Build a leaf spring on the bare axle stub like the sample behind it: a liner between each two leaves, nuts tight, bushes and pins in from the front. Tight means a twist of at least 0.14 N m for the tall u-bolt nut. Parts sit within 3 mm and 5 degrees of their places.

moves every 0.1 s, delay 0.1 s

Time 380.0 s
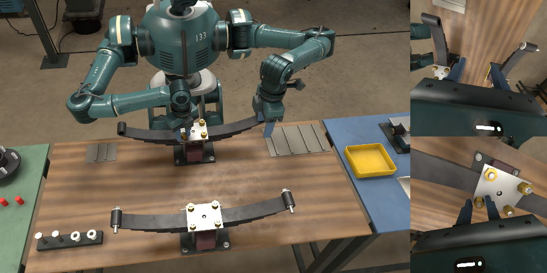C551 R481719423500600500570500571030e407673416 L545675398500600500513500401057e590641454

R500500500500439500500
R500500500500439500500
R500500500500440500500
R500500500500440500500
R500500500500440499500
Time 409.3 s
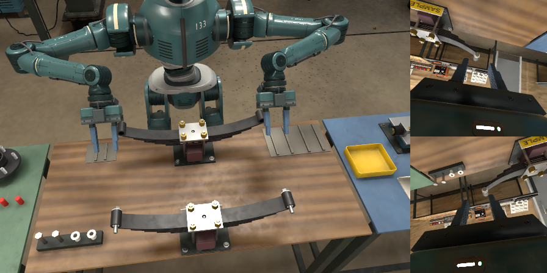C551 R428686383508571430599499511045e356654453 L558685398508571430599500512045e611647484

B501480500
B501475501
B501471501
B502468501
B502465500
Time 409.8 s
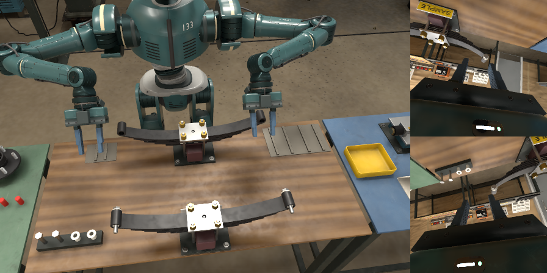C551 R416686381508571430599499511045e345654451 L546685396508571430599500512045e601647483

B502464500
B502463500
B502463501
B501464501
B501467501
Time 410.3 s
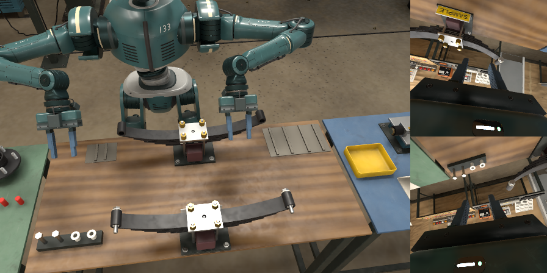C551 R397686377509571430599499511045e326654448 L527685393509571430599500512045e582647480

B501470500
B502474500
B501478500
B501483501
B500489501
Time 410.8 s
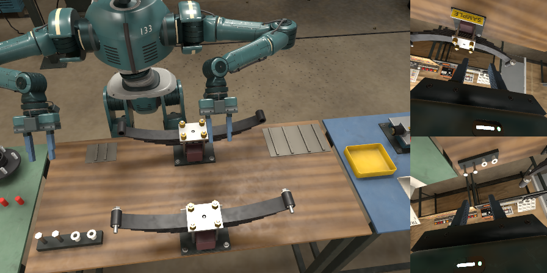C551 R383686375509571430599499511045e312654445 L513685391509571430599500512045e567647477

B500495500
hold
hold
hold
hold
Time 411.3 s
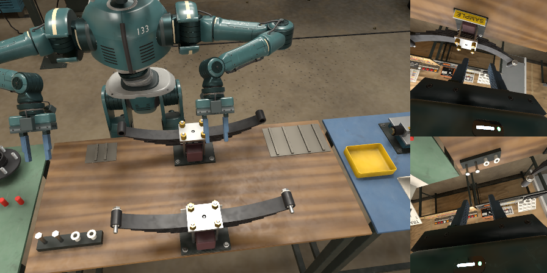C551 R381686374509571430599499511045e309654445 L511685391509571430599500512045e564647477

R503493494
R508489485500500500497
R515501473500500500507
R520518463500499500507
R522529458
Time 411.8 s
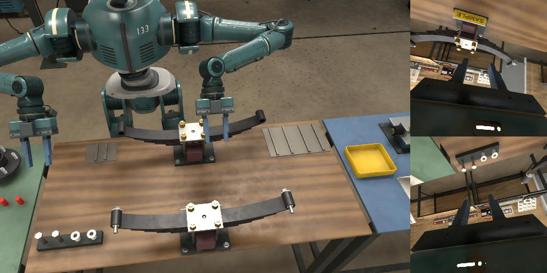C551 R385685366509571430599499512041e312654439 L511685391509571430599500512045e564647477

R522532458
R521535461e527511474
R519538465e526514478
R516543470e523518483
R513549475500499501503
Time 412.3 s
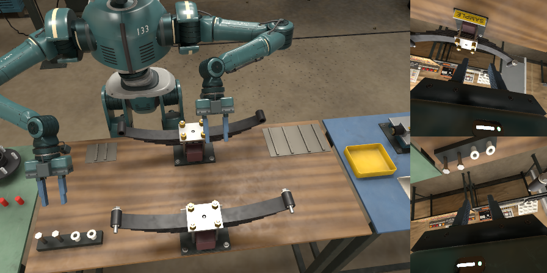C551 R396703346509571430599499512040e326661424 L511685391509571430599500512045e564647477

R509552482
R506551488499500500494
R503543494
R501532498
R500517500
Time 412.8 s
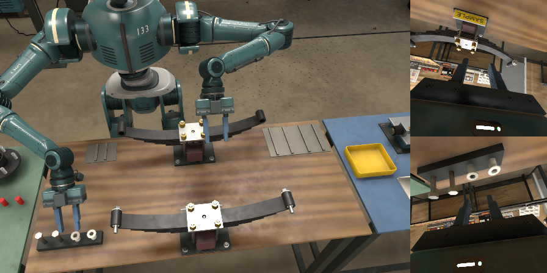C551 R399727339509571430599500513037e335672420 L511685391509571430599500512045e564647477

R500506500
hold
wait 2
R498509503
R496518505e498505503
R496523504e500506502
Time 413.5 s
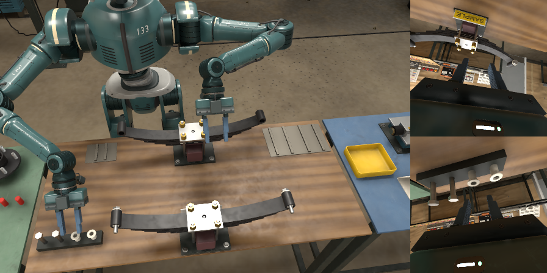C551 R399731339509571430599500513037e336675420 L511685391509571430599500512045e564647477

R499520501
R500516500
R500511500
R500505500
hold
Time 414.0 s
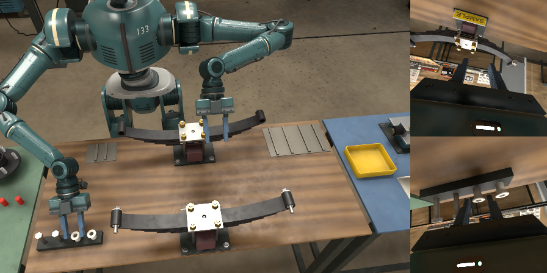C551 R398741340509571430599500513037e337678421 L511685391509571430599500512045e564647477

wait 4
R500500501500500500463
hold
hold
hold
R499498500 L499499499
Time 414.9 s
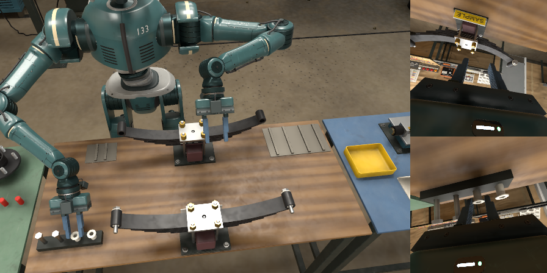C551 R398741340509571430599500513027e337679421 L511685391509571430599500512045e564647477

R499490500 L494492497
R500480500 L487486493500501500503
R500470500 L474495487500502500500
R499465501500497502500 L462510481500502500494
R498463503499486513500 L456520478500502500500e476496451
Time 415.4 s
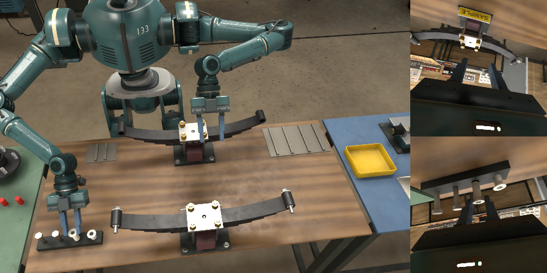C551 R398733340509570430599500513027e335676421 L505681388508571430599500511048e562645470

R495464506497474525500 L455522477500502500497
R493468511495467533500e489466501 L456521478500502500500
R490473514495465536500 L456521478500502500500
R488476516495464536500 L456521478500503500500
R486479518496464536500 L455522478
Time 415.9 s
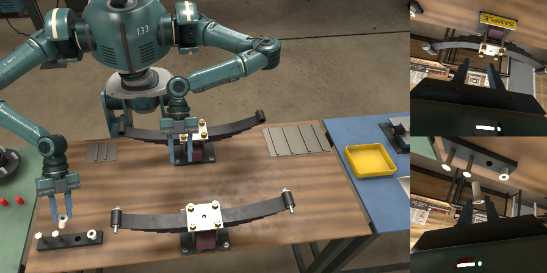C551 R395716345509570430575542551027e329661422 L482692376506571430600499508041e547646446

R486480520496464537500 L455521478500502501500e463511468
R485481520495464537500 L456521478500502501497e462509472
R485482520495463536500 L457521477499503500507e459511475
R484483521496463536500 L456522477e458514477
R485481521496464537500 L455520477499502500500e456514480
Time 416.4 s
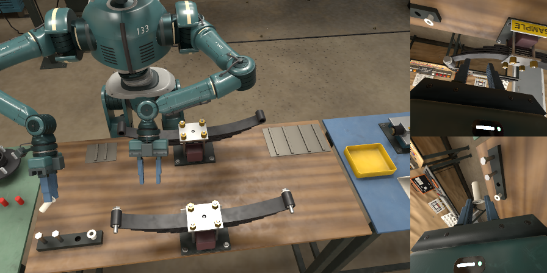C551 R388705355509570430491571570027e320649430 L458704364503571430600500504038e526652429

R485481521496464537500 L455521478500503500500
R485482520496464537500e485487522 L456522478500503500500
R485481520495464536500e486487523 L456520477
R485482520495464536500 L456521477499502500500
R485483519496466535500 L457520477499503500500
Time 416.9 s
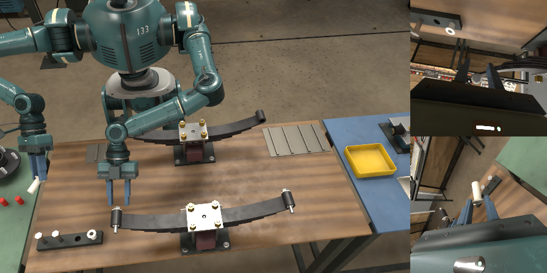C551 R380695366509570430415542532027e312641441 L435715352500571430600499500038e501660421

R488486516497472529500 L457520477
R491489513498479521500 L460520478500502501500
R495494507499489511500 L470520484500502501500
L484518490499502500500
L494511495
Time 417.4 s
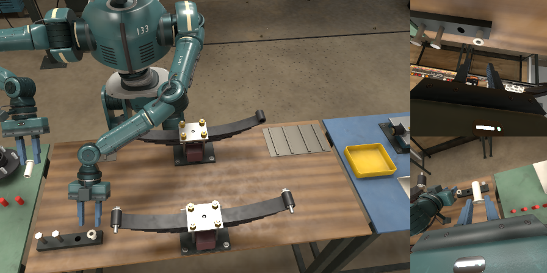C551 R374689374509571430401501488027e306641451 L414726342498571430600500497038e474669423

hold
hold
hold
hold
hold
L501510500
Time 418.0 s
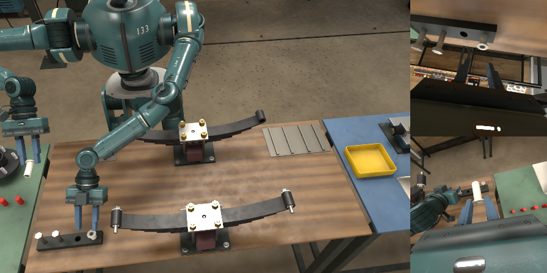C551 R375689374508571430401500488027e306641451 L412729340497571429600500495038e471671424

L502519501
L501523501
L500520500
L500516500
L500511500
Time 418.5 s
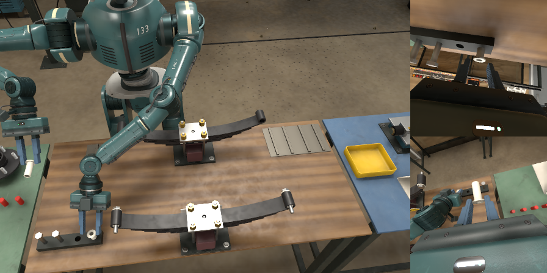C551 R375689374508571430401500488027e306641451 L413738340497571429600500496038e469676426

L500505500
hold
hold
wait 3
L500500501501500500462
hold
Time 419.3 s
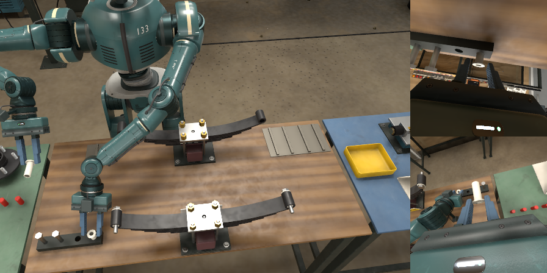C551 R375689374509571430401500488027e306641451 L413740341497571429600500495038e468677427

hold
hold
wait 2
L500499500
L500491500
L501481501499501499500
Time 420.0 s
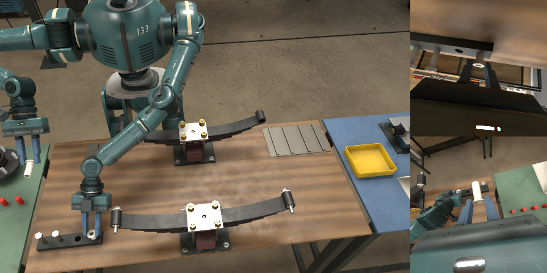C551 R375689374508571430401500488027e306641451 L413740341497571430600500495027e468677427

L510477504499507493500
L520478509500513486500
L532480515500519479500
L539481520499523474500e548467491
L543481522499525472500e548464495
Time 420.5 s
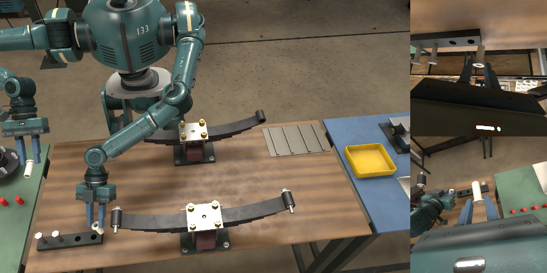C551 R375689374509571430401500488027e306641451 L420729344498571429596482479027e482668422

L544481522500526472500e544461499
L544482522501526472500
L544482522501525472500
L543482522501525472500
L543482522501526472500
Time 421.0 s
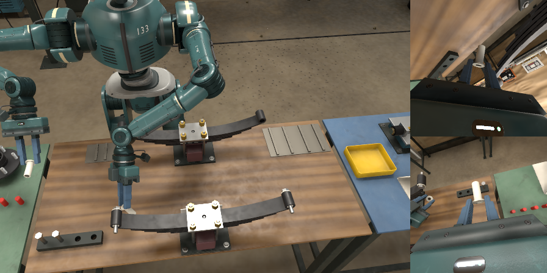C551 R375689374509571430401500488027e306641451 L442719356500570429557442442027e505649422

L543482522501526472500e529460517
L543481522501525472500e527462520
L543481521501525472500e532471523
L543481521502526472500e538482526
L543481521502526472500e543490529
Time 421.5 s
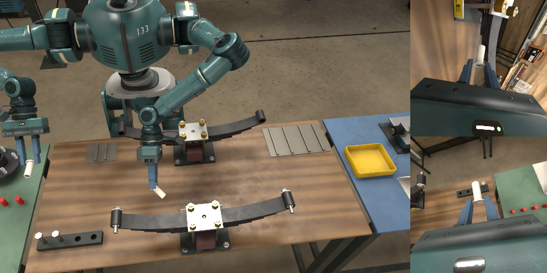C551 R375689374509571430401500488027e306641451 L464709367503570429493429430027e521630431

L543481522502526472500e545497533
L542481521501526472500e545502536
L543480521501525472500e543506540
L542480521502525473500e541511543
R500500500500500501500 L542481521502525473500e539515547
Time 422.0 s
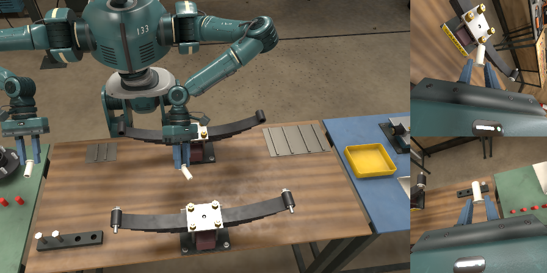C551 R375689374509571430401500488027e306641451 L487698378506570429431451446027e544629449

L542481520502525473500e534514549
L540482519502524473500e528515548
L533485516502520478500e519513540
L525489511502514484500e513510530
L514494506501507492500e506504517
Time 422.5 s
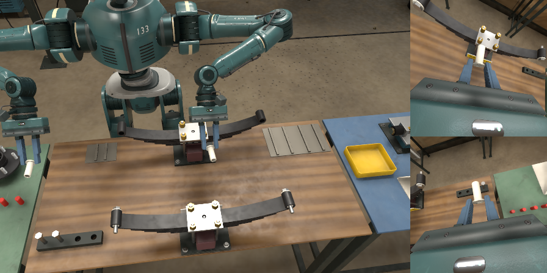C551 R375689374508571430401499488027e307641451 L507689389508570430402492482027e561636473

L505498502500502497500e501500505
hold
hold
hold
B496503500
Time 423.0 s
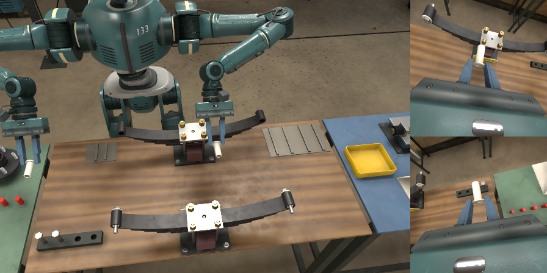C551 R375689374508571430401499488027e307641451 L511688390509570430401500488027e562637478

B489508500
B480514500
B472520500
B465524501
B459528501
